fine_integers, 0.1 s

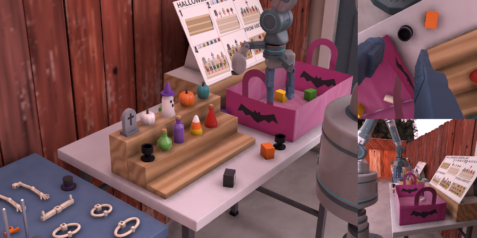R 362 -17 181, -3 1 -100, 72 70 -1, 46. Base. Camera -345 1408 861, 54 -72 -43, -80 -60 -1
36181,-1657,18146,-12107,-28648,-10,4607,0,0,0

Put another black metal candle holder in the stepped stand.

35056,-2753,13291,-13179,-28458,-24,4606,-17,1,0
